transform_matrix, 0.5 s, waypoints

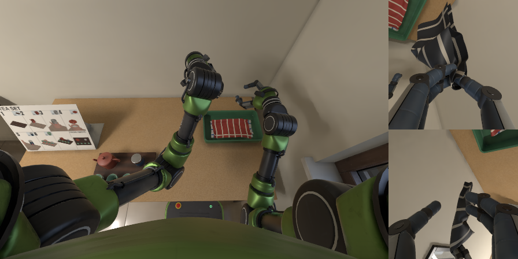R 565 -204 1150, 72 44 -54, -70 46 -55, 39, tips 0 -29 146, 12 27 147, -12 27 146. L 603 -35 1246, 71 -28 -65, 64 64 42, 0, tips 0 5 145, 12 -3 147, -12 -5 147. Base. Camera 99 0 1655, 48 1 -88, 2 -100 0
right matrix: -0.013 -0.697 0.717 0.565 -0.770 0.465 0.438 -0.204 -0.638 -0.546 -0.543 1.150; gripper: 0.039; thumb: 0.000 -0.029 0.146; index: 0.012 0.027 0.147; middle: -0.012 0.027 0.146
left matrix: -0.295 0.641 0.708 0.603 0.715 0.640 -0.282 -0.035 -0.634 0.423 -0.647 1.246; gripper: 0.000; thumb: 0.000 0.005 0.145; index: 0.012 -0.003 0.147; middle: -0.012 -0.005 0.147
base: 0.000 0.000 0.000

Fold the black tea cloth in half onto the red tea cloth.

right matrix: -0.050 -0.659 0.751 0.553 -0.709 0.553 0.438 -0.213 -0.704 -0.511 -0.494 1.139; gripper: 0.043; thumb: 0.000 -0.031 0.146; index: 0.012 0.029 0.147; middle: -0.012 0.029 0.146
left matrix: -0.470 0.410 0.782 0.616 0.385 0.892 -0.237 -0.037 -0.794 0.190 -0.577 1.235; thumb: 0.000 -0.024 0.126; index: 0.012 0.023 0.132; middle: -0.012 0.019 0.133
